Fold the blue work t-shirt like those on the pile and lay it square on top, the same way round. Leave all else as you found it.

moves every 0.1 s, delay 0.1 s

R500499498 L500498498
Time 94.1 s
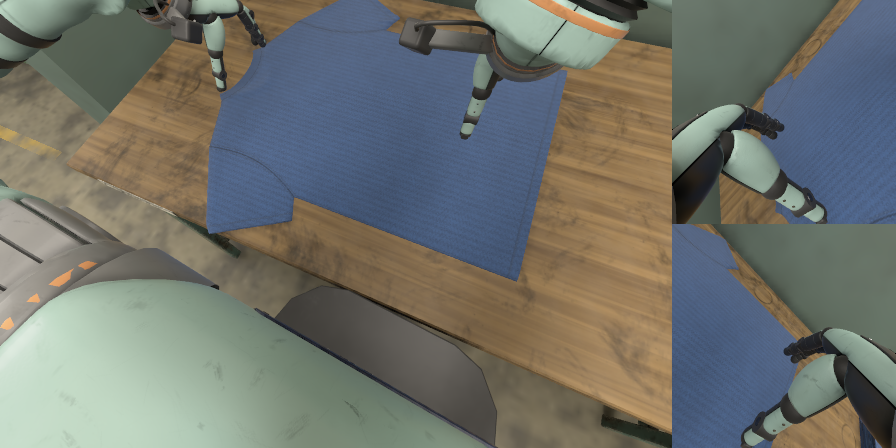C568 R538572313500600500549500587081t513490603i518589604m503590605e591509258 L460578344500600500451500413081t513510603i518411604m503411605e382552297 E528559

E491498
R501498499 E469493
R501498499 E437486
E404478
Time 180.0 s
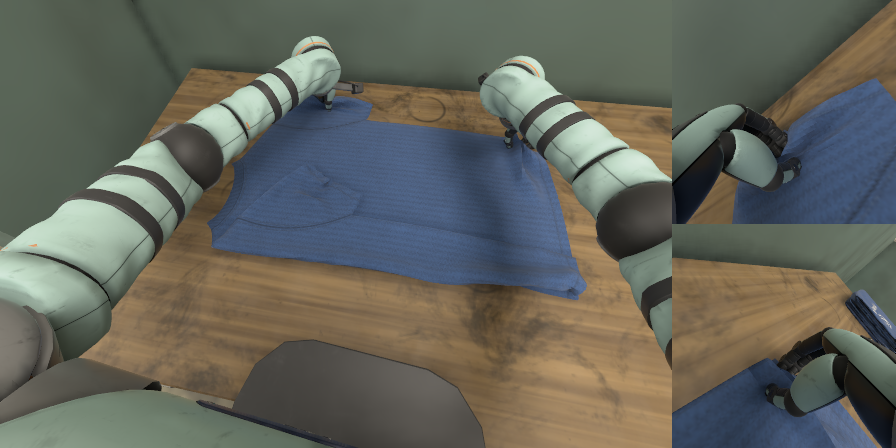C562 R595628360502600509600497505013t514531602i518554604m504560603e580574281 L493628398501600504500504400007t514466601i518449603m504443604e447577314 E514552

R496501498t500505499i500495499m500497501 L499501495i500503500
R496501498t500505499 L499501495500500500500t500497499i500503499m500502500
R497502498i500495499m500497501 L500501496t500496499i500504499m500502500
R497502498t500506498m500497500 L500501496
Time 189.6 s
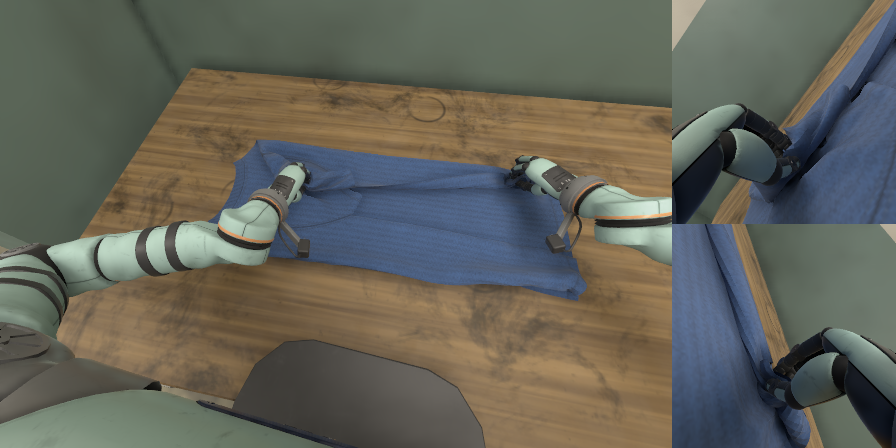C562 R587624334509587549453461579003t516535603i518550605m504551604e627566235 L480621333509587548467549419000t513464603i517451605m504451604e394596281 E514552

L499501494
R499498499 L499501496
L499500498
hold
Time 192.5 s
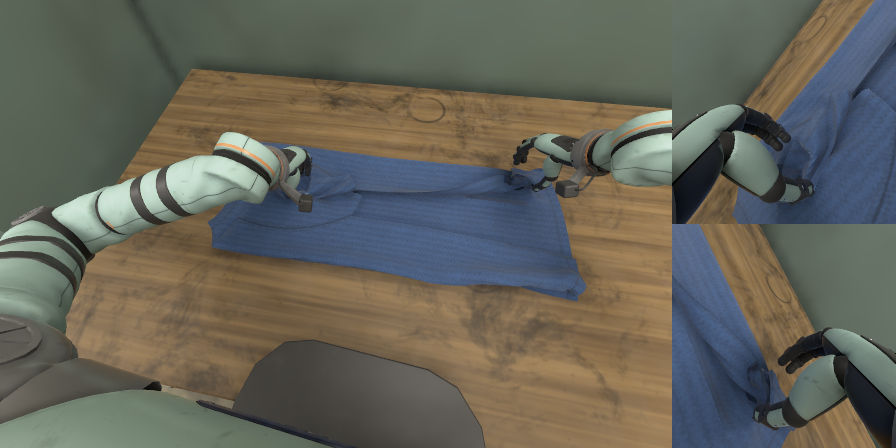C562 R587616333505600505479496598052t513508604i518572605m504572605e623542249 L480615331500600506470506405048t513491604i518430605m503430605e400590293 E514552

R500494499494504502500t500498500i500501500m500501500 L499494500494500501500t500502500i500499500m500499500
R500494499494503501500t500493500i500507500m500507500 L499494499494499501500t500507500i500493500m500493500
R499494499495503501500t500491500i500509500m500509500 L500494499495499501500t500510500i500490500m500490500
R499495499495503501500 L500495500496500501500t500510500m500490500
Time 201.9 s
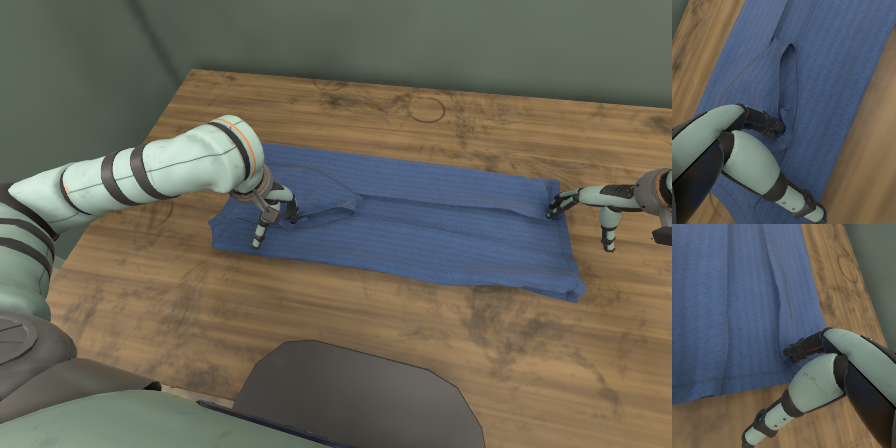C562 R603622304513597478452525584081t512490603i518588605m503590605e629539233 L468618308475589463451455425081t512510603i518411604m503411605e394579295 E514552

R505497488 L495498490497503502500
R504496488 L495497490497502502500
R504494489 L496496492497502502500
R504492489 L497496494498503501500
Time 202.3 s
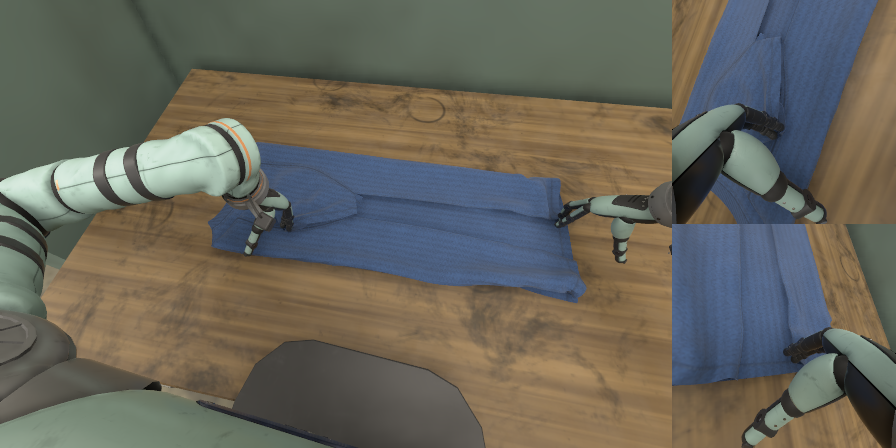C562 R605622300513597478452525584081t512490603i518588605m503590605e630538229 L466618304472587460450451429081t512510603i518411604m503411606e393577295 E514552

R505490491 L498494496498503501500
R505489493 L500491498498502501500
R506489495501499501500 L501488500499502501500
R507490497502498501500 L500487500499502501500
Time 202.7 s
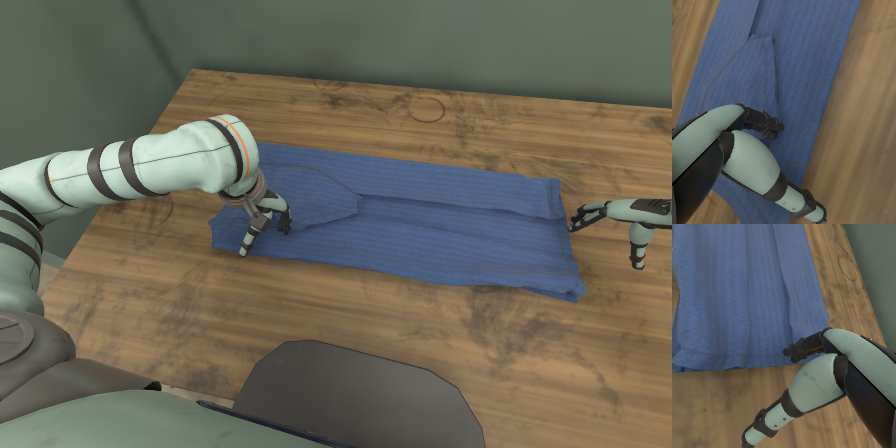C562 R607618296513597478452525584081t512490603i518588605m503590605e630535224 L466616303468586459448448432081t512510603i518411604m503411606e393575297 E514552

R507491498502498501500 L500487501500502500500
R507490499502498502500 L501488501501502499500e501497503
R507490499503498502500 L501489502501501499500e502499503
R506491500503498502500 L501490503502501499500
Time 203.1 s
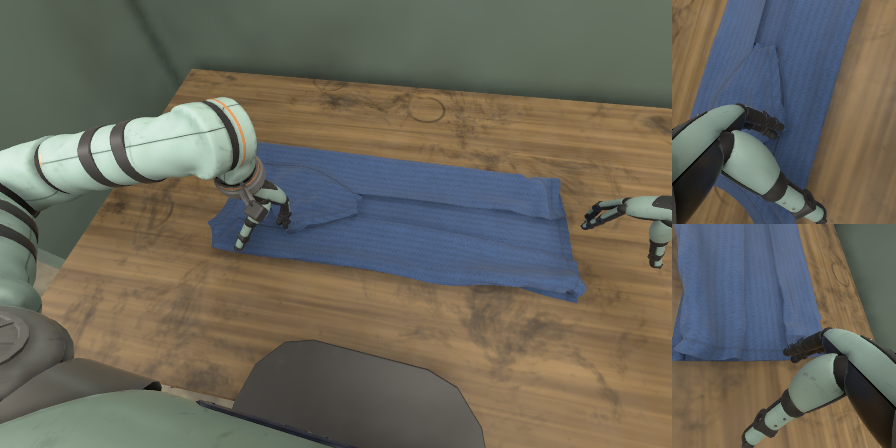C562 R611614295511598482448521583081t512490603i518588605m503590605e630534220 L466610303467586460445448434081t512510603i518411604m503411606e394571299 E514552

R506491501502498501500 L502490504502501498500
R506491502502498501500 L502491505
R506492503502498501500 L502492505501501499500
R506492504502498501500 L502493505502501499500
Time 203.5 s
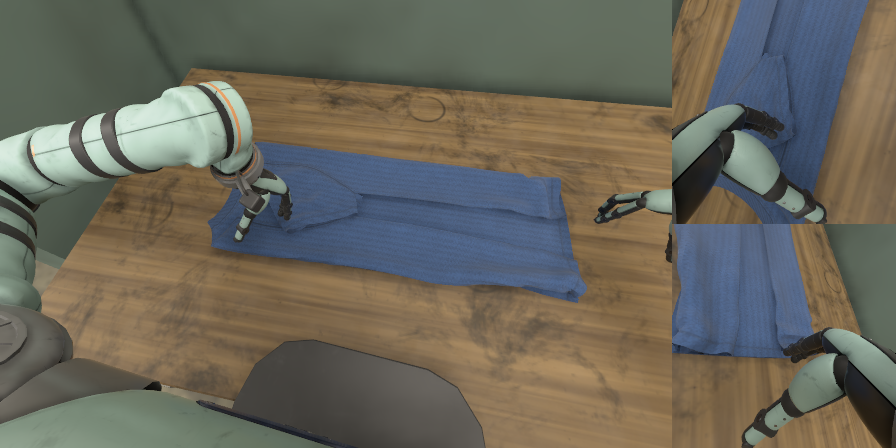C562 R613611296509599485446517582081t512490603i518588605m503590605e630533218 L467606305468587462444451434081t512510603i518411604m503411606e394569300 E514552

R505492504502498501500 L502493504
R505493503502499501500 L502494504501501499500
hold
R500498500 L499498500
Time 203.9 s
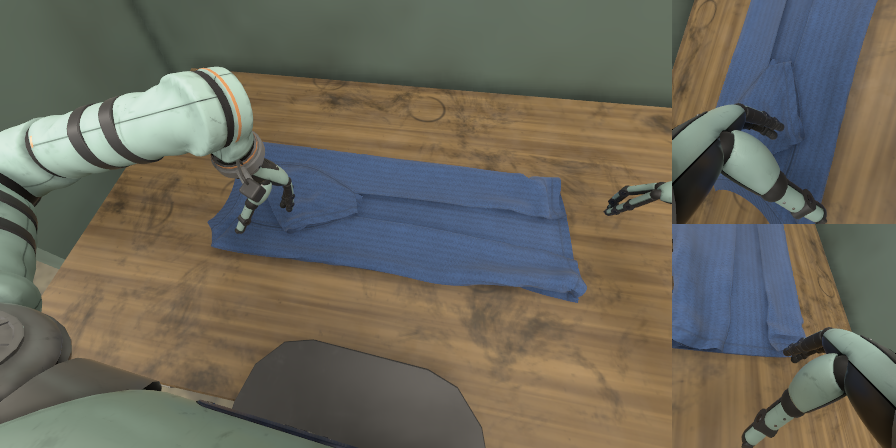C562 R616608298508599489443514581081t512490603i518588605m503590605e630533218 L468604308469588464442453433081t512510603i518411604m503411606e395568301 E514552

hold
hold
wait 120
R498498500500499500500 L504499498501501499500
R497498502500498500500 L508499498501502499500
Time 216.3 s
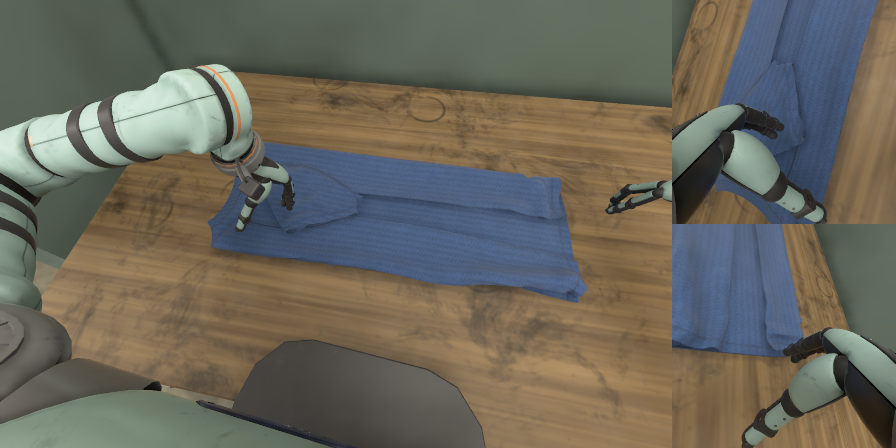C562 R616608298508599489443514581081t512490603i518588605m503590605e630533218 L468604308469588464442453433081t512510603i518411604m503411606e395568301 E514552

R497499503500497501500 L512498497501503499500
R496499504500497501500 L515498497501504498500
R495498505501496500500 L518499496501505497500
R494498505501496500500 L520499496502506497500e519512508
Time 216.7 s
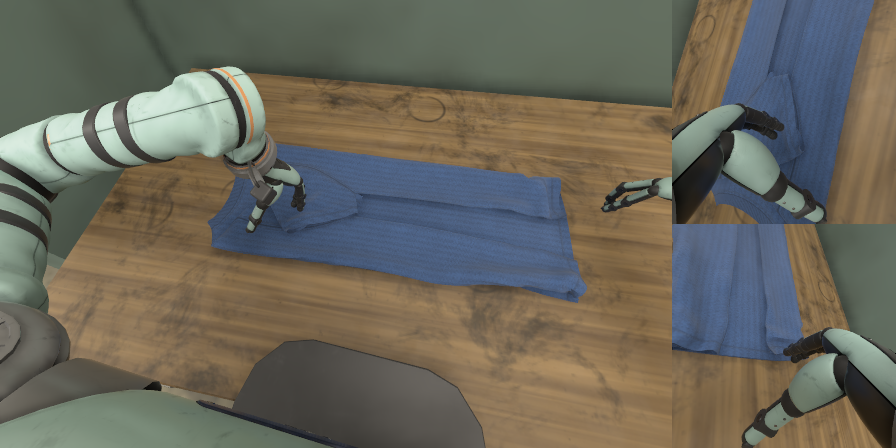C562 R615608300507599489440513579081t512490603i518588605m503590605e630534220 L474604307469589467438455436081t512510603i518411604m503411606e400570304 E514552

R493498506501495501500 L523498495502507497500e522513509
R493498507501494501500 L526498494502508497500e524511510
R493499508500494501500 L529499494503508496500e527512510
R493499509500493501500e498503514 L531499493503509496500e529513508
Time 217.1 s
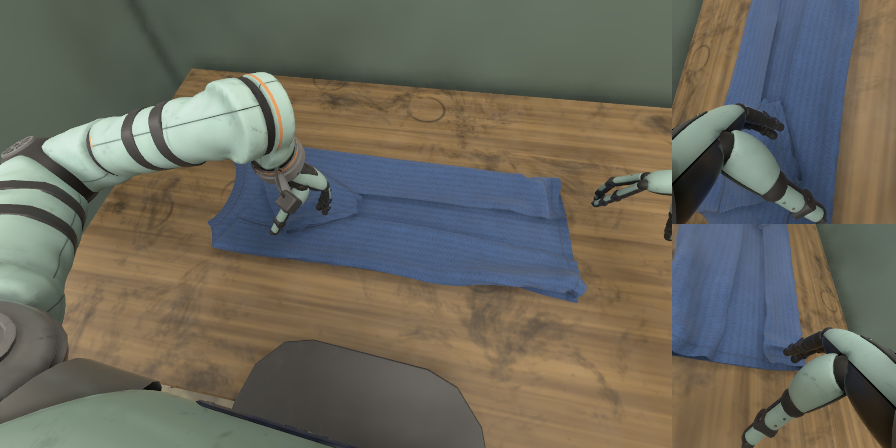C562 R613608303507599491434512574081t512490603i518588605m503590605e630535224 L484604305470591473430459441081t512510603i518411604m503411606e409574308 E514552

R491498509501492501500 L533498493503509495500e531513507
R491497509502493501500 L535498493503510495500e533514506
R490499510501492501500 L537498492503511495500e535515504
R491498511501492501500 L538498492503511494500e536515501
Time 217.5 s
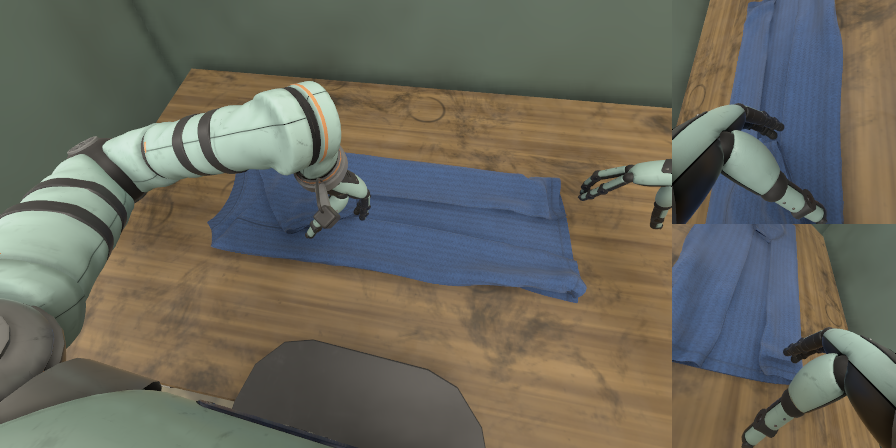C562 R609608307506600492426510567081t512490603i518588605m503590605e629537229 L499604303472594481420466451081t512510603i518411604m503411606e423579311 E514552

R490499511501492501500 L539499492504511494500e536515498
R489499511501491502500 L540499491504511494500e538515496
R490498511501491502500 L541498491503512494500e538515494
R490499511501491501500 L542499491503512494500e537514491
